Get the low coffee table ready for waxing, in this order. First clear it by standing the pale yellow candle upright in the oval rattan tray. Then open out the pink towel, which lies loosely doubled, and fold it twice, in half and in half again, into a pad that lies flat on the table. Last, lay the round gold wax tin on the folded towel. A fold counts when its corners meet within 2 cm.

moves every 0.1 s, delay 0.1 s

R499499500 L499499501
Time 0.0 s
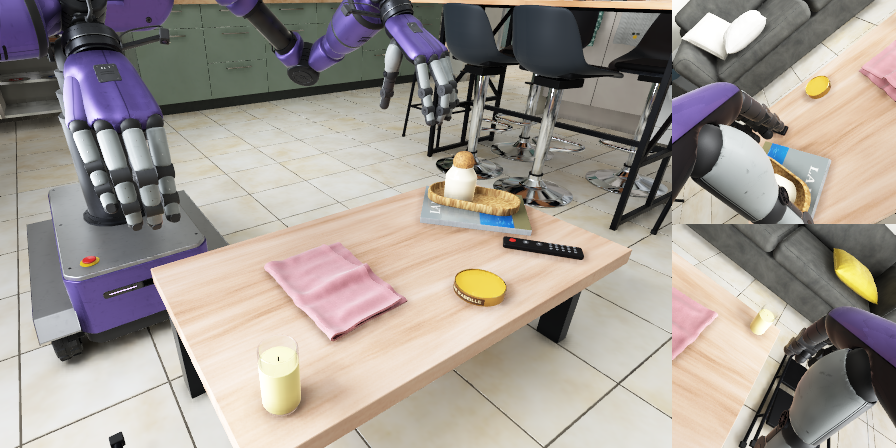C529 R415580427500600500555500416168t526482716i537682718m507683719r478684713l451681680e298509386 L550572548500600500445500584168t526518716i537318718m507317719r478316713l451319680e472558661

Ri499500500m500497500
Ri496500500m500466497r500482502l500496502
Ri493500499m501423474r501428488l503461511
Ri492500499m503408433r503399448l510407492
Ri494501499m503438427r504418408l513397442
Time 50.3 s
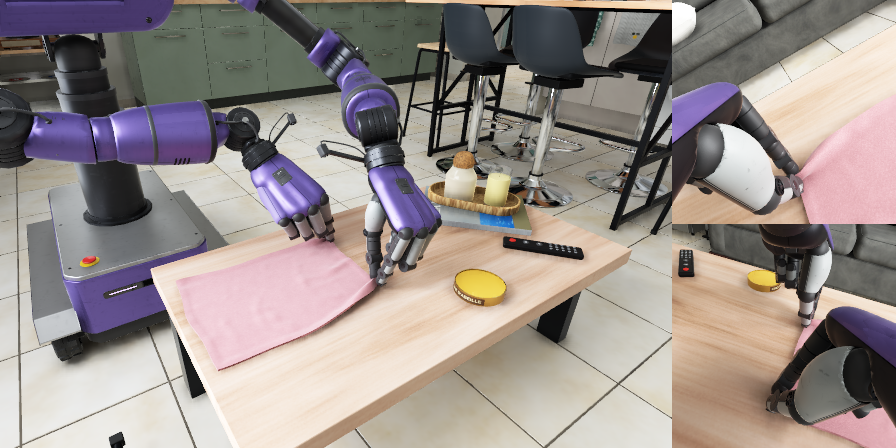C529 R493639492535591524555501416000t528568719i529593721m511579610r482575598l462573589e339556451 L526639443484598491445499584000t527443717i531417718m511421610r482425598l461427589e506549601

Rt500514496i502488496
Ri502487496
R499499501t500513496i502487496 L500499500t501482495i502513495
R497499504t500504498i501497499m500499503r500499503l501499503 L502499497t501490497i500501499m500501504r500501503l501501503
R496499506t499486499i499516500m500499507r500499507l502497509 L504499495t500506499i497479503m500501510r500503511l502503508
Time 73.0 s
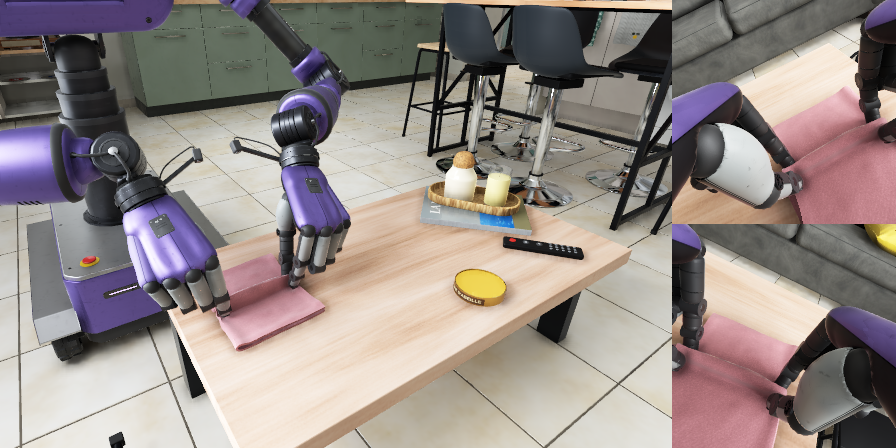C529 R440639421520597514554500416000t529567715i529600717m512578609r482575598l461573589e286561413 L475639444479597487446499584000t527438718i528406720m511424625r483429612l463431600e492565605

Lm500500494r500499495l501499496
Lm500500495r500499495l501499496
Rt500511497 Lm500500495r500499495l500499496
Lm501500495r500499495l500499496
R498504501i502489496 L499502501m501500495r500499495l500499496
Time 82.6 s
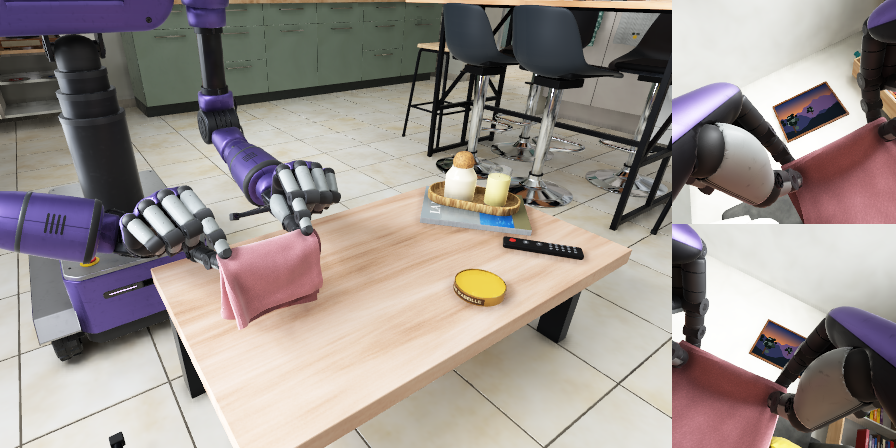C529 R449602406572522434513403481000t528571715i528601719m512578609r482575598l461573589e287570424 L485602429530523407487597520000t528434718i529404721m511421610r482425598l461427589e402598605

hold
hold
hold
hold
hold
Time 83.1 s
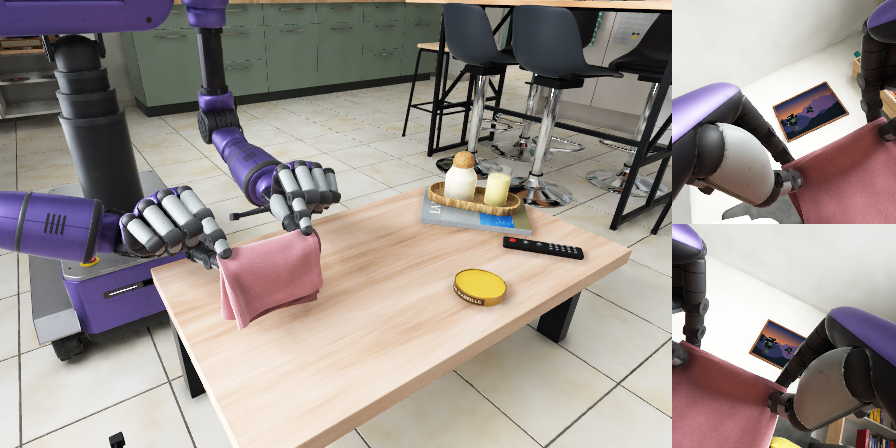C529 R449602406572522434513403481000t528571715i528601719m512578609r482575598l461573589e287570424 L485602429530523407487597520000t528434718i529404721m511421610r482425598l461427589e402598605

hold
hold
hold
hold
hold
hold
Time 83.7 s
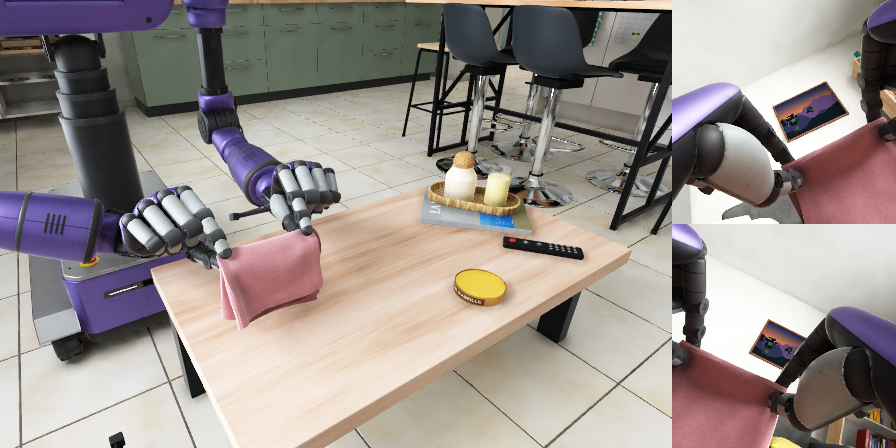C529 R449602406572522434513403481000t528571715i528601719m512578609r482575598l461573589e287570424 L485602429530523407487597520000t528434718i529404721m511421610r482425598l461427589e402598605

R499505502 L500505501
R498511503501500500500 L499511503
R496516505 L496517505501500500500
R493516507501501501500 L492517507501500501500
R488515512e498506507 L488514511501500501500
R485511515501500501500e495505505 L486510515501500501500
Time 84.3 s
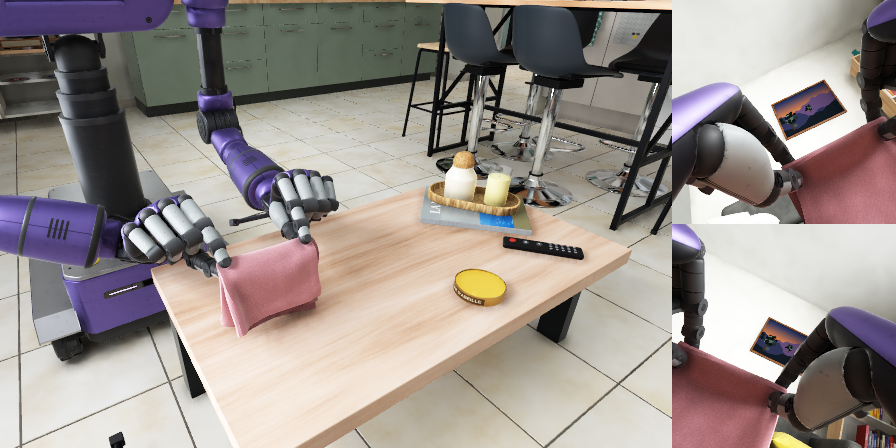C529 R447608407571524434513403479000t528571715i528601719m512578609r482575598l461573589e287572427 L483608431530524408486597521000t528434718i529404721m511421610r482425598l461427589e400598605

R485508516e493505506 L485508516
R485508516e494506508 L485508516
R486510517 L486511517
R488510518500500500500 L488510518500501500500
R490508517 L489509517
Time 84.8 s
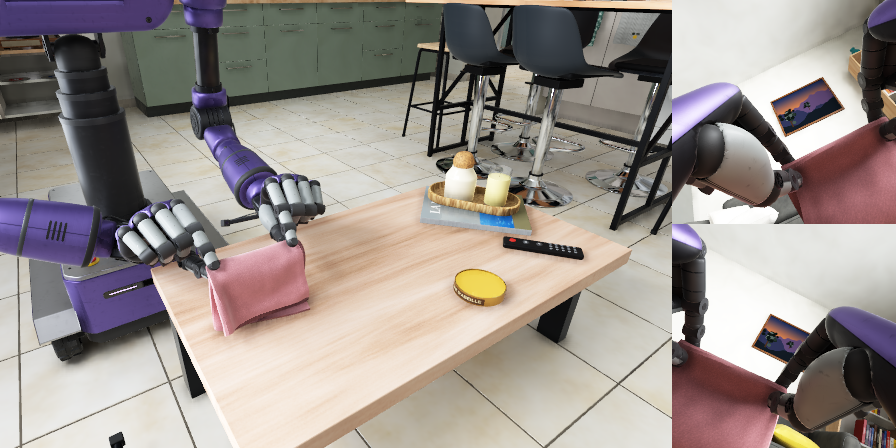C529 R440614416571525435514403478000t528571715i528601719m512578609r482575598l461573589e282575430 L476614439530526408485596522000t528434718i529404721m511421610r482425598l461427589e393596612

R490508516 L490508516
R491507513 L492506513
R494504509 L495504509
R497502505 L497501504
hold
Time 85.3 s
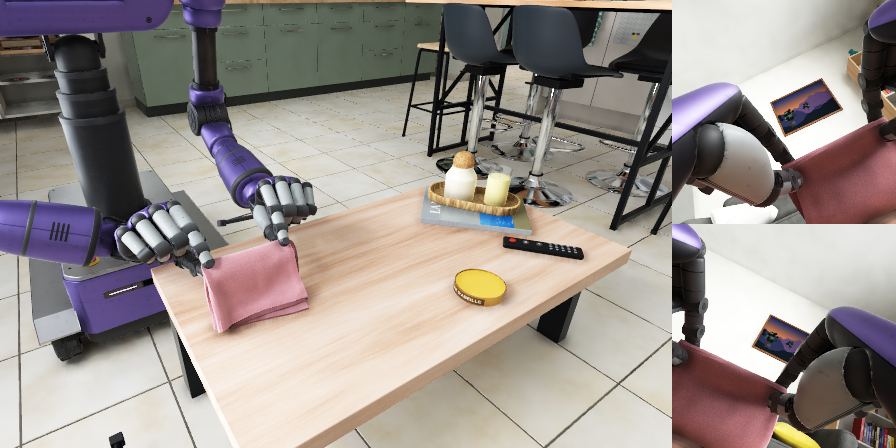C529 R435618423571525434514403478000t528571715i528601719m512578609r482575598l461573589e280578434 L471618447529526408485596522000t528434718i529404721m511421610r482425598l461427589e389595618

hold
hold
hold
hold
R500497500 L500495500
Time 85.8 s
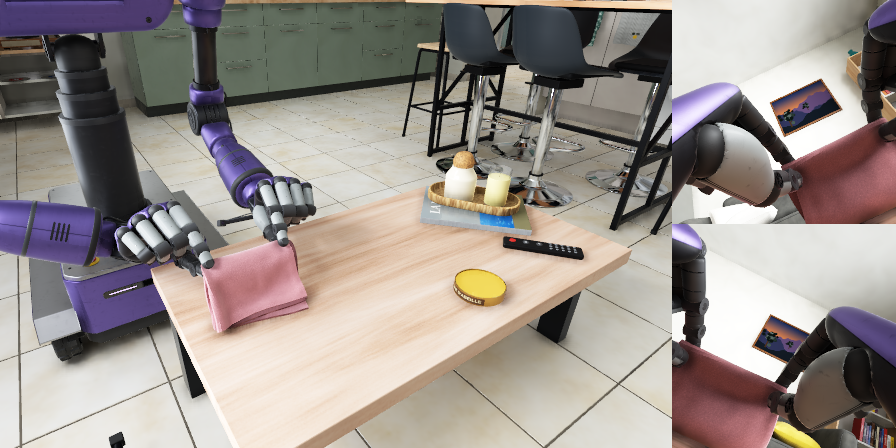C529 R435619424571525434514404478000t528571715i528601719m512578609r482575598l461573589e280578434 L471619447529526408485596522000t528434718i529404721m511421610r482425598l461427589e390595618

R501495499 L501491498
R501494498499500499500 L501486497499500499500
R501494497 L501485497
R501495498 L501487497499500499500
R501495499499500500500 L501490498
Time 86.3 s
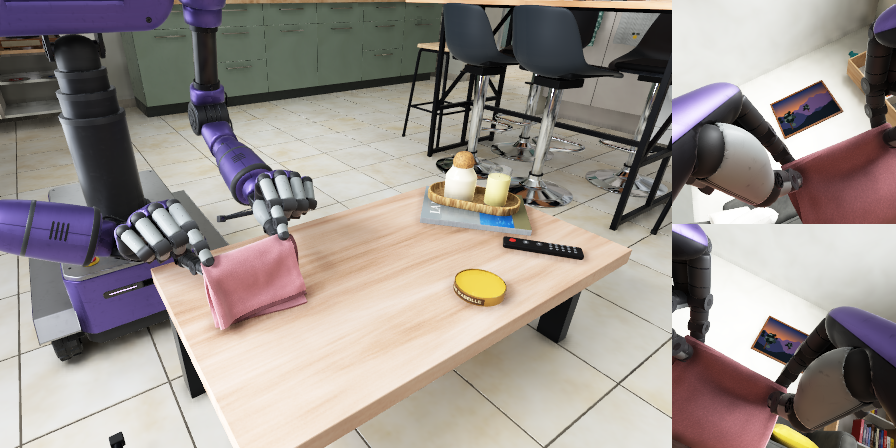C529 R436616422571524434514403479000t528571715i528601719m512578609r482575598l461573589e280578434 L472613446529525408486596522000t528434718i529404721m511421610r482425598l461427589e390595618

L500494499
R500499500
Re506499500
L500499501
hold
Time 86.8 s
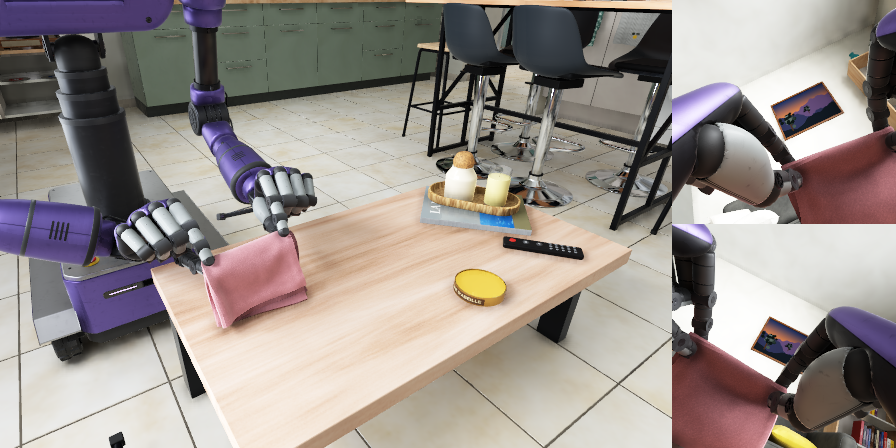C529 R436616422571524434514403479000t528571715i528601719m512578609r482575598l461573589e281577433 L472612445529525408486597521000t528434718i529404721m511421610r482425598l461427589e390595618

hold
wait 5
R496502503 L496504504501500501500
R493506506501500500500 L493509507503500502500
R491509508 L491511509504500502500e493498503
R493508507 L492509507504500503500e494498504
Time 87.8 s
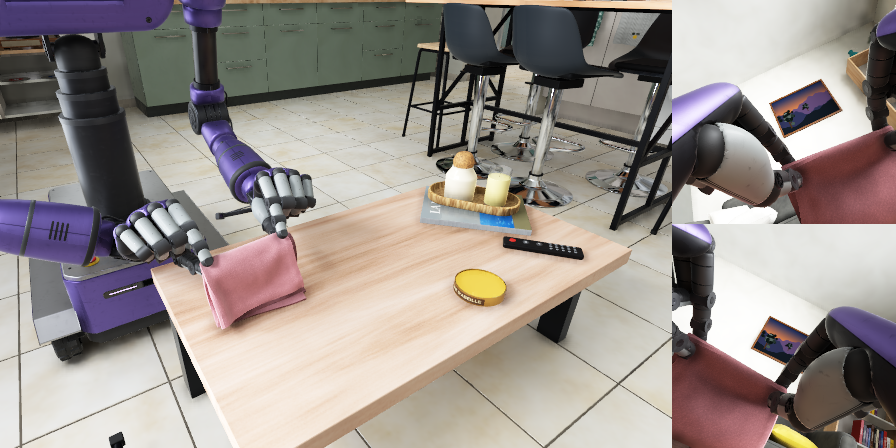C529 R434617423571525434514403479000t528571715i528601719m512578609r482575598l461573589e280578433 L470614446529527408484596524000t528434718i529404721m511421610r482425598l461427589e389595620

R495506506500500500500 L495504505508500505500
R497503505 L497500503512500508500
R497500504 L499494503514500509500
R497500503500500501500 L498495503515500509500
R497501503 L498495503514500508500
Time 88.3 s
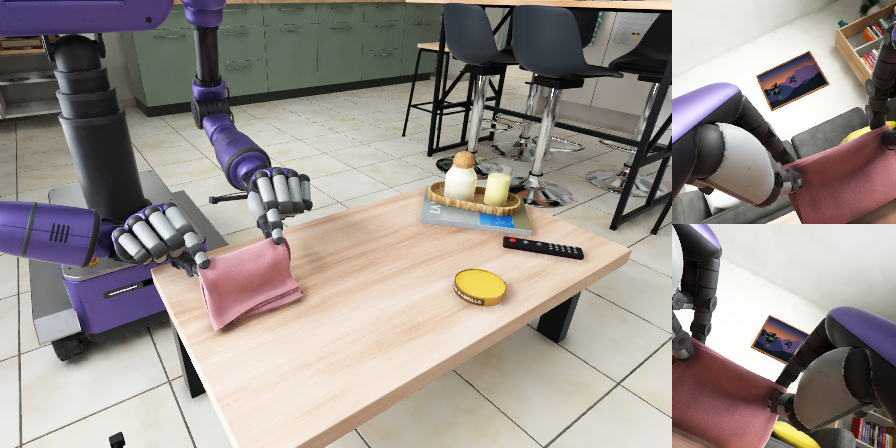C529 R432620426571525434514403478000t528571715i528601719m512578609r482575598l461573589e279579435 L468617449524546415473588540000t528435718i529404721m511421610r482425598l461427589e391592630

R498501503 L498495502514500508500
R497501504 L499495502514500508500
R497501504 L500496502513500509500
R495503507501500501500 L498500504513501508500
R494506509503500502500 L496505507513501508500
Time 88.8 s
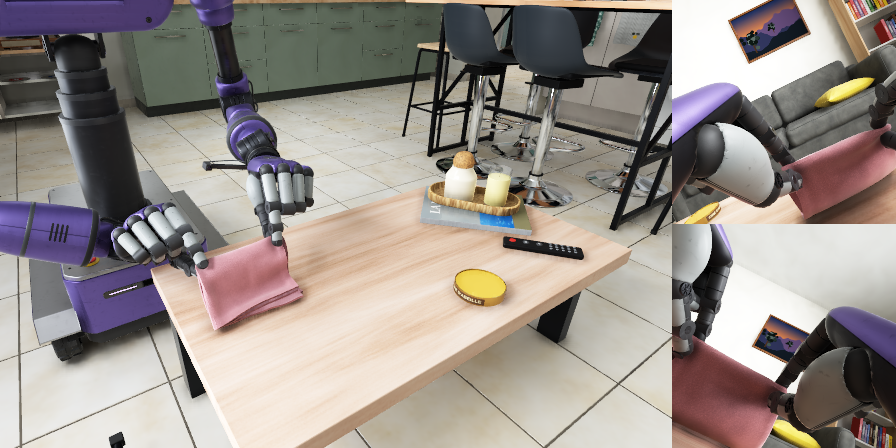C529 R431621428571526435515404478000t528571715i528601719m512578609r482575598l461573589e278580436 L467618450515571431459568561000t528435718i530405721m511421610r482425598l461427589e414590640

R493507511503500502500 L495507508512501508500
R493506510503500502500 L495508508513501508500
R494506510503500502500 L495507508513501508500
R494506509503500502500e499502503 L495507508512501507500e542495486
R494507509506500503500e496501500 L495509509507501504500e527496493
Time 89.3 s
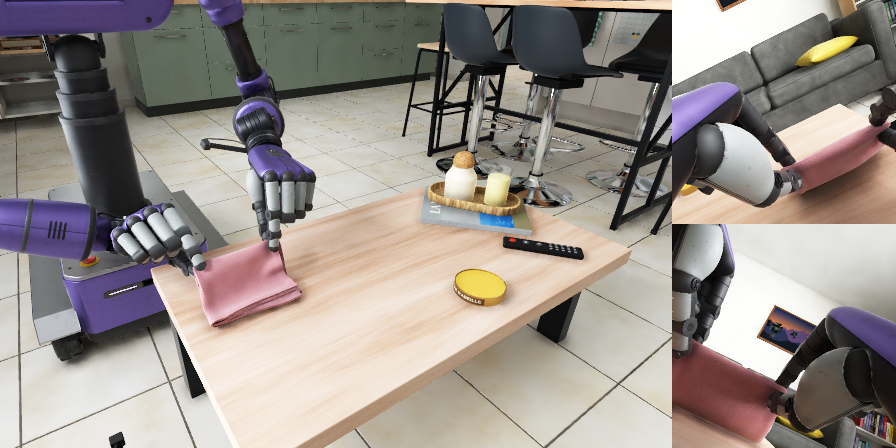C529 R428626433570532436518406472000t528570715i528601719m512578609r482575598l461573589e274581438 L464623455503587450450544575000t528436718i530405720m511421610r482425598l461427589e434587639

R494507507509500506500e491500498 L495512509e509498500
R495507507510500507500e489500498 L494513509e498499504
R495507507510500507500e490499498 L494512509499501499500e493500504
R495507507510500507500 L494512509
R495507507510500507500 L494512509499500499500
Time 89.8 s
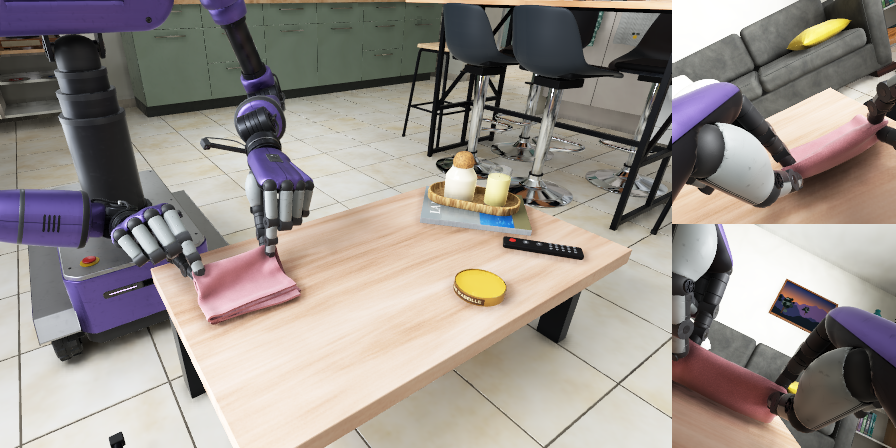C529 R425631437565549442527414458000t528570715i528600718m512578609r482575598l461573589e269582437 L461630460499590456450538578000t528436718i530405720m511421610r482425598l461427589e437585642

R496507506511500506500 L495512509
R496506506510499506500 L495512509499500500500
R496504504506499504500 L497507506499500500500
hold
hold
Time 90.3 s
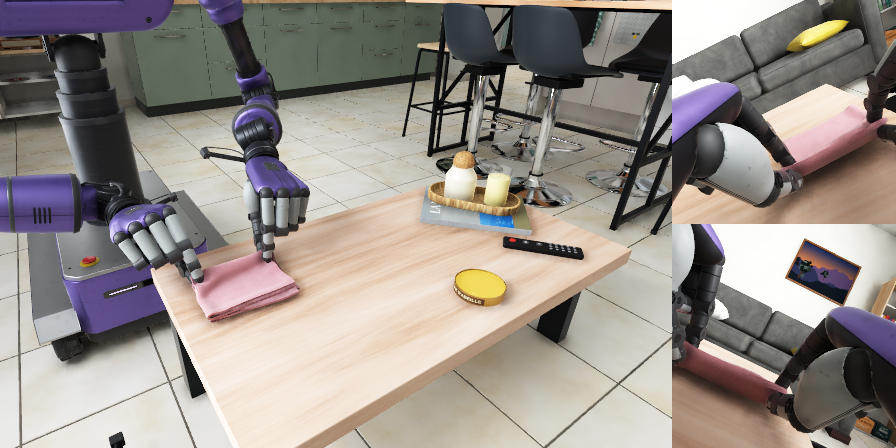C529 R422636441559566453537426443000t528569716i528599718m512578609r482575598l461573589e264581436 L458636464500589454450540577000t528436718i530405720m511421610r482425598l461427589e430585647

hold
L499499500
R500498500499500499500 L500499500500500499500
R501495498496500498500 L501495499495500496500
R502493497494500496500e509499500 L502491498489500493500
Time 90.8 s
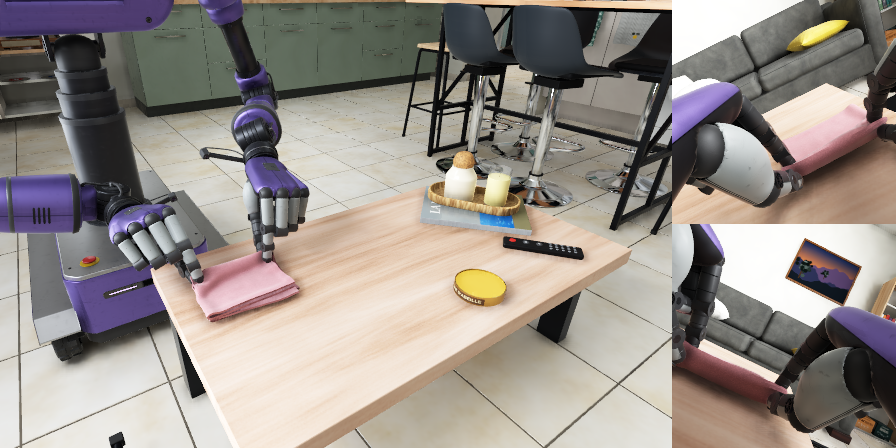C529 R422636441560565453536426444000t528569716i528599718m512578609r482575598l461573589e264582436 L458636464500589454450540577000t528436718i530405720m511421610r482425598l461427589e430585647

R503491495492500495500e511499500 L501490497486500492500
R504491495492500495500e510500501 L502491497486500491500
R503492495492500495500e509501501 L501492497486499491500
R503491495492500495500e510500502 L502491497486499491500
R504491494493500495500e510500502 L502492497486499491500
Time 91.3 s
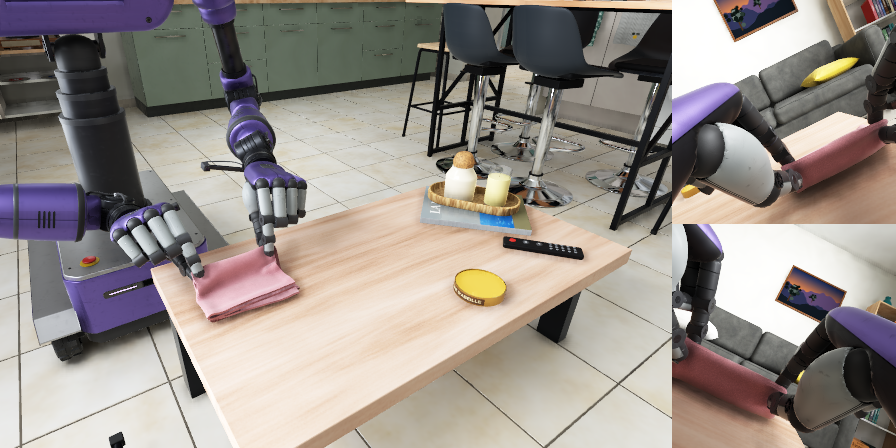C529 R424632438565553445530416455000t528569716i528600718m512578609r482575598l461573589e268581436 L460630461511575435458563566000t528435718i530405721m511421610r482425598l461427589e411586649

R504490495493500495500e511500502 L503491496486499492500
R503492495492500495500 L502493496487499492500
R503492495492500495500 L503492495487499492500
R505491492493500496500 L505490492487499492500
R508489489495500496500 L507489488488499493500
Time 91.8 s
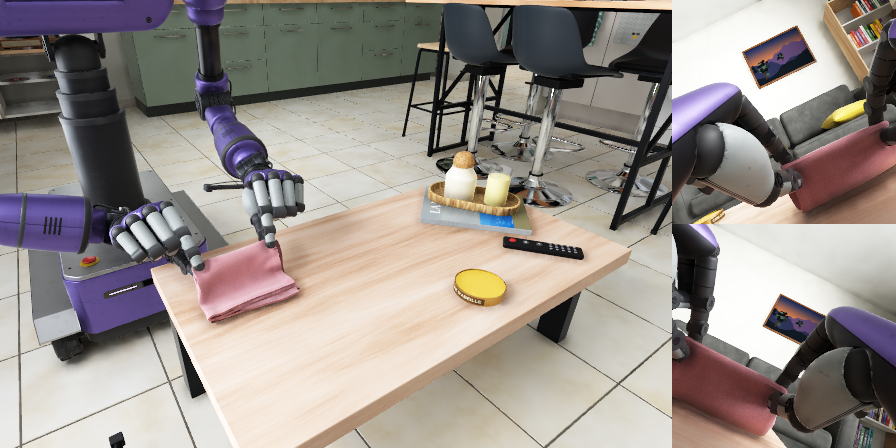C529 R426626434569538438521408468000t528570715i528600718m512578609r482575598l461573589e272581437 L462624458522554419470583547000t528435718i529404721m511421610r482425598l461427589e388589640

R508488487495500497500 L508488486488500493500
R508488488495500497500 L508487486488500493500e505510466
R507488488495500497500 L508487487489500493500e513510470
R508488489495500497500 L508487486490500494500e521510474
R507492489497501498500 L509490485494500496500e526508482
